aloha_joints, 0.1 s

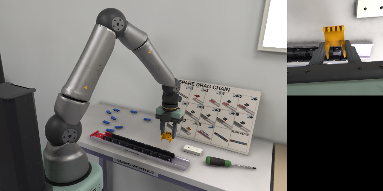R joints 24 23 -5 116 3 40 -32, 434 -213 92, 0 0 -100, 2 -100 0, 42. Torso joints 531. Base. Camera -469 -567 603, 83 45 -32, 48 -88 2
[0.427, 0.408, -0.082, 2.028, 0.054, 0.706, -0.564, 0.38, 0.531, 0.000, 0.000, 0.000]

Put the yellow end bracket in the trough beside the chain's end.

[0.411, 0.405, -0.118, 2.032, 0.075, 0.707, -0.451, 0.29, 0.531, 0.000, 0.000, 0.000]
